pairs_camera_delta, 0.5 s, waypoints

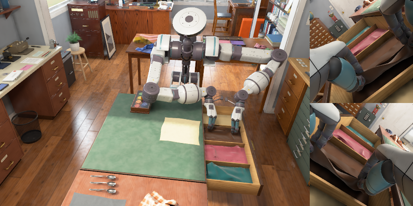R 405 171 1764, -4 93 36, -8 35 -93, 0, tips 19 51 152, 25 70 154, 6 68 154. L 563 194 1742, -4 94 35, 28 -33 90, 0, tips 19 -52 151, 25 -70 154, 5 -68 154. Base. Camera 1849, 0 -84 -55

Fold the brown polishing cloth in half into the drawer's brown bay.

R: position x=-1 y=+5 z=+7 rotation rx=+0.0 ry=-0.4 rz=-0.3 thumb thumb_x=+7 thumb_y=+33 thumb_z=-16 index index_x=+4 index_y=-23 index_z=-10 middle middle_x=+1 middle_y=-10 middle_z=-5 | L: position x=+0 y=+4 z=+7 rotation rx=+0.0 ry=-0.1 rz=-0.1 thumb thumb_x=+6 thumb_y=-29 thumb_z=-14 index index_x=+4 index_y=+22 index_z=-9 middle middle_x=+1 middle_y=+9 middle_z=-5 | base forward=+0 left=+0 turn_left=+0.0
